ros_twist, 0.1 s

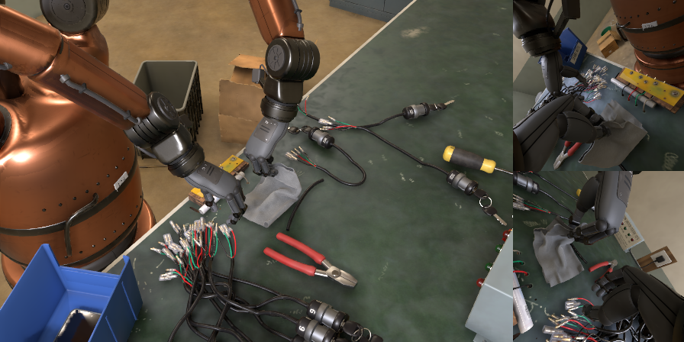R 479 69 70, -2 -1 -100, 94 33 -3, 24, tips 12 21 104, 18 58 105, 3 57 105, -11 58 102. L 485 186 87, 1 21 -98, 7 98 21, 0, tips 12 -33 105, 15 -44 106, 4 -42 106, -10 -38 102. Camera 933 -371 755, -47 55 -69, 79 61 -5

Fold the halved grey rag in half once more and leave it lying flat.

right_twist: {linear: {x: 0.031, y: -0.099, z: 0.092}, angular: {x: 0.03, y: -0.02, z: 0.60}}
right_gripper: {position: 0.024}
right_thumb: {thumb_x: 0.000, thumb_y: 0.000, thumb_z: 0.000}
right_index: {index_x: 0.000, index_y: 0.000, index_z: 0.000}
right_middle: {middle_x: 0.000, middle_y: 0.000, middle_z: 0.000}
right_ring: {ring_x: 0.000, ring_y: 0.000, ring_z: 0.000}
left_twist: {linear: {x: -0.002, y: -0.030, z: -0.033}, angular: {x: 0.45, y: -0.02, z: -0.04}}
left_gripper: {position: 0.000}
left_thumb: {thumb_x: 0.000, thumb_y: 0.000, thumb_z: 0.000}
left_index: {index_x: 0.000, index_y: 0.000, index_z: 0.000}
left_middle: {middle_x: 0.000, middle_y: 0.000, middle_z: 0.000}
left_ring: {ring_x: 0.000, ring_y: 0.000, ring_z: 0.000}
